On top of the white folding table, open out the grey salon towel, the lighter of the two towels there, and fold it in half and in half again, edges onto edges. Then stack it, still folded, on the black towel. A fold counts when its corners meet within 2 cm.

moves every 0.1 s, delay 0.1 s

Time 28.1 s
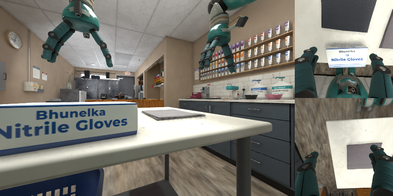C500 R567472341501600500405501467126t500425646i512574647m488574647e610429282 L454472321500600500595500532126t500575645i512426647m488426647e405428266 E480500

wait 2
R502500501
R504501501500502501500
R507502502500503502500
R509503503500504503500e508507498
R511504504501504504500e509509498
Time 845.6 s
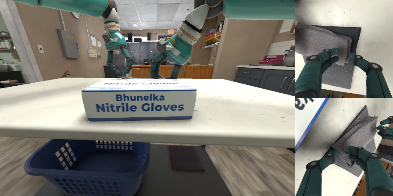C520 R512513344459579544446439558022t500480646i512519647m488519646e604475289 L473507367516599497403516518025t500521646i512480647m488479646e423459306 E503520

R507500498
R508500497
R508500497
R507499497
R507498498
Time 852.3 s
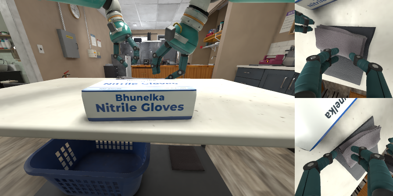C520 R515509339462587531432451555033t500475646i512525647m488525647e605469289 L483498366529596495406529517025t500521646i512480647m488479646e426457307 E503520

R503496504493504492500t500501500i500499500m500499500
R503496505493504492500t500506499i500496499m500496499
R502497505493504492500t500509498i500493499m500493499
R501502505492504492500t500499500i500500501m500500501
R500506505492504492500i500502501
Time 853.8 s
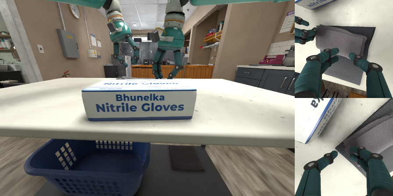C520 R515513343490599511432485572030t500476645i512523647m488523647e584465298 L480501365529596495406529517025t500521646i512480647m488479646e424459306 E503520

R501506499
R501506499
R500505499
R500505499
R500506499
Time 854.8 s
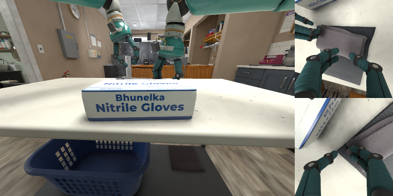C520 R518517343490599511433485572030t500476645i512523647m488523647e587466298 L483498366529596495406529517025t500521646i512480647m488479646e426457307 E503520

hold
R500501500
hold
hold
R500501500
Ri500499499
hold
Rm500499499
hold
hold
Rm500499500
hold
Ri500500501
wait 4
Rm500499501
hold
R500498500
R500493500
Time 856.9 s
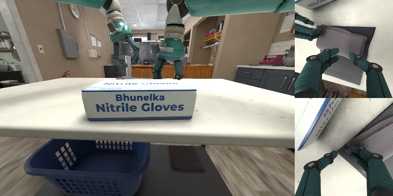C520 R518518342490599511433485572030t500476645i512523647m488523647e587466298 L483498366529596495406529517025t500521646i512480647m488479646e426457307 E503520

R500489500
R500487500
R500486500m500500499
R500486500
R500487500m500501500
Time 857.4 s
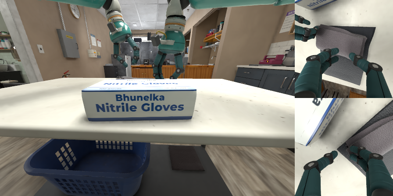C520 R518513342490599511433486572030t500476645i512523647m488522647e587463298 L483498366529596495406529517025t500521646i512480647m488479646e426457307 E503520

R500488500m500501500
R500490500
hold
hold
hold
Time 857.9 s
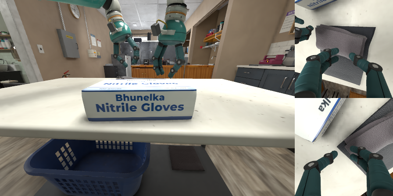C520 R518507342490599511433485572030t500476645i512523647m488523647e587461298 L483498366529596495406529517025t500521646i512480647m488479646e426457307 E503520

hold
R501498499502499503500 L500503499500500502500t500495500i500505500m500504500
R502496497505498505500 L501506498500500504500i500506500
R503496496506498506500 L502508497501500504500t500495500m500504500
R503496495505498506500 L501508497501500504500t500495500i500506500m500505500
R502496496505498506500 L499508497500500504500t500495500i500505500
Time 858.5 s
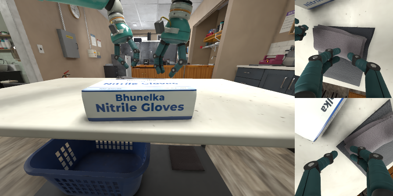C520 R519506341484597516432477570030t500476645i512523647m488523647e592461296 L483501365525597496405525517016t500517646i512485647m488483646e426457307 E503520

R502495496506498506500 L500507497500500505500t500495500m500505500
R503496496506498506500 L501507497501500505500t500497500m500505500
R503496496505497506500e516500491 L501507497501500504500t500496498i500504498m500502499
R502496496505497506500 L500508498501500504500t500499500i500501500m500502500
R502496496506498505500 L500509498501500504500
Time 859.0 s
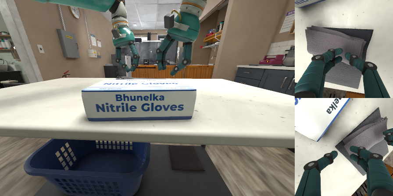C520 R520504339473593525433463564030t500476645i512523647m488523647e601462292 L483505364517599497403517517004t500511645i512490647m488489646e427457307 E503520

R503497496505498505500 L501510498501500504500t500501501
R502497496504498505500 L501512498500500504500
R501498498503499503500 L500516498
L500518499
R500500500 L499512500
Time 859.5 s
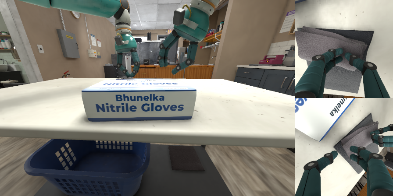C520 R521502337464588532434452558030t500476645i512523647m488523647e608464287 L483511363510599498402510518004t500511646i512490647m488490646e428459307 E503520

L500504500
hold
Lt500501500
hold
L498500500
L497500500
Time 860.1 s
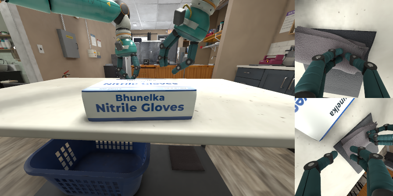C520 R521502337464588532434452558030t500476645i512523647m488523647e608464287 L483514362510599498402511518004t500511646i512490647m488490646e428461307 E503520

L496500500
L496501500501500501500
L495501501
L496500501
L497500500
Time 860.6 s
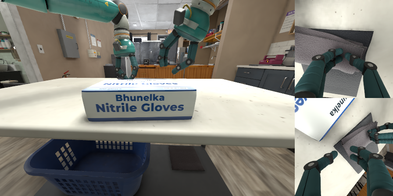C520 R521502337464588532434452558030t500476645i512523647m488523647e608464287 L481514363509600499402509518004t500511645i512490647m488490646e426461307 E503520

hold
hold
hold
L500493500
L500486500
L500483501
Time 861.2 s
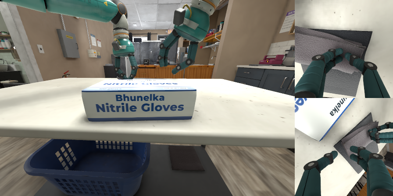C520 R521502337464588532434452558030t500476645i512523647m488523647e608464287 L480513363509600499402509518004t500511645i512490647m488490646e426460307 E503520

L501484501
L501485501499501499500
L501485502499501497500
L501486503499500496500
L500487504499500495500
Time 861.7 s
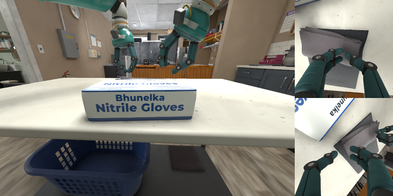C520 R521502337464588532434452558030t500476645i512523647m488523647e608464287 L481505363512599498402512519004t500511645i512490647m488490646e427456307 E503520

L500488505499500494500
L501488505499500494500
L501487505499500495500
L501488505499500495500
L501493503
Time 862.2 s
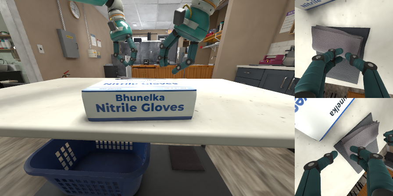C520 R521502337464588532434452558030t500476645i512523647m488523647e608464287 L481498366521598496404522518004t500511645i512490647m488490646e428455307 E503520

L500498501500500499500
hold
hold
R504496499500501500500t500496500i500504500m500504500 L494498496500497499500t500504500i500496500m500496500
R507491499500503500500t500488500i500513500m500513500 L487494492500493498500t500512500i500487500m500487500
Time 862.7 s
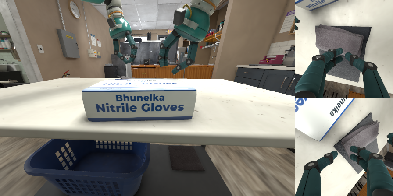C520 R521502337464588532434452558030t500476645i512523647m488523647e608464287 L481496366524597495405525518004t500511645i512490647m488490646e428454307 E503520

R510487498500505500500t500481500i500520500m500519500 L481491488500490497500t500520500i500479500m500480500
R512485498500506500500t500484500m500516500 L478489486500489496500t500525500i500474500m500474500
R513483498500506500500 L477489486500488496500t500522500i500477500m500477500
R513483498500506500500 L477489486501488495500
R514484498500506500500 L476489485500488496500
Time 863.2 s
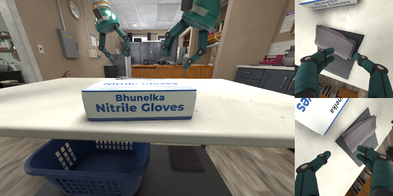C520 R526495336467588535440452563067t500457646i512542647m488541647e611460284 L472491360530595501405530501056t500537646i512464647m488464647e411453301 E503520

R513484498499506500500 L476489485500488496500
R513484498499506500500 L477489485500488496500
R513484498500506500500 L477489485500488496500
R514484497500506500500 L477488486500488496500
R513484497500506500500 L478489486500488496500
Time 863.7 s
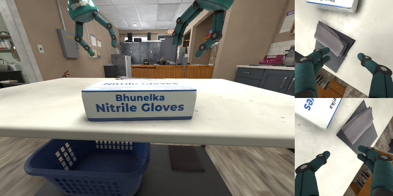C520 R534486335471588538447452570070t500456646i512543647m488542647e615455281 L459485353536593510410538480069t500544646i512457647m488457647e393452290 E503520

R511487498500505500500 L481490488500490496500
R508490499500504500500 L484493490500492497500
R507493500500503500500 L489495493500494498500
R505494500500502500500 L492496496500496499500
L496498498
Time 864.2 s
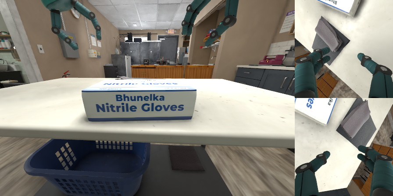C520 R539480335474588541454452574070t500456646i512543647m488542647e617452278 L449480347539590518417543464070t500544646i512457647m488457647e383450280 E503520

R500499500
R500500500
hold
hold
hold
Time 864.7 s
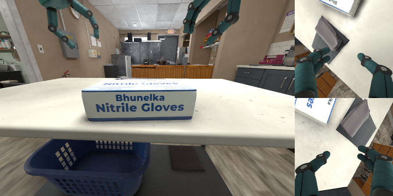C520 R540479334474588541454452575070t500456646i512543647m488542647e617451278 L448479346539590518418543463070t500544646i512457647m488457647e382449279 E503520

hold
hold
hold
hold
hold
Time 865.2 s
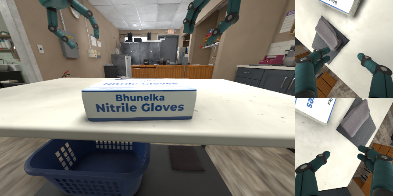C520 R540479334474588541454452575070t500456646i512543647m488542647e617451278 L448479346539590518418543463070t500544646i512457647m488457647e382449279 E503520

done
